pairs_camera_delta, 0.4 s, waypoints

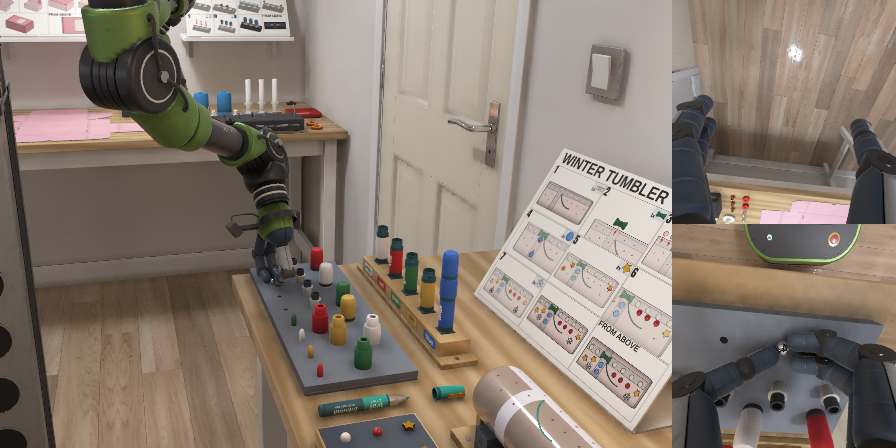R -109 108 1258, -2 94 33, -47 -30 83, 7, tips 0 -13 128, 12 11 130, -12 12 130. L -478 -364 1859, -2 94 33, -93 10 -35, 126, tips 0 75 145, 12 -74 147, -12 -74 147. Base. Camera 519, 2 -94 -33

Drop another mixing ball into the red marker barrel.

R: position x=-1 y=+2 z=+1 rotation rx=+0.1 ry=+0.0 rz=+0.1 grip=-3 thumb thumb_x=+0 thumb_y=+2 thumb_z=-1 index index_x=+0 index_y=-1 index_z=-1 middle middle_x=+0 middle_y=-1 middle_z=-1 | L: position x=+0 y=+0 z=+0 rotation rx=+0.1 ry=+0.0 rz=+0.0 | base forward=+0 left=+0 turn_left=+0.0
